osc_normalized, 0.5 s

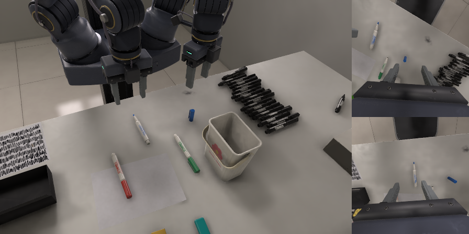R 428 -93 134, 0 0 -100, 0 100 0, 60. L 446 105 150, 0 0 -100, -37 93 0, 60. Camera 885 -222 556, -58 36 -73, 45 89 7

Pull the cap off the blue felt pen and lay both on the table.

done
